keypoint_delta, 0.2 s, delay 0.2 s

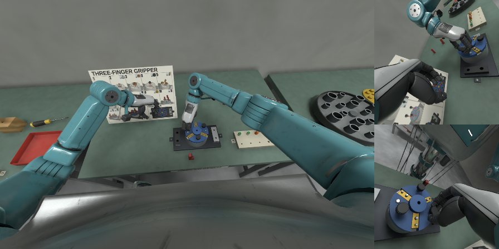R 11 549 334, -1 100 1, -47 0 -89, 18, tips 15 30 124, 24 63 125, 6 63 125. L -173 479 357, 0 100 0, -71 0 -70, 30, tips 15 -24 124, 24 -70 125, 6 -69 125. Base. Camera 651, 0 85 53, 100 0 0

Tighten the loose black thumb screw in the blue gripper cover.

R500499499496500484507500518t502517495i498493498m500495498 L500500500500500500500500500t500500500i500500500m500499500 B500500500
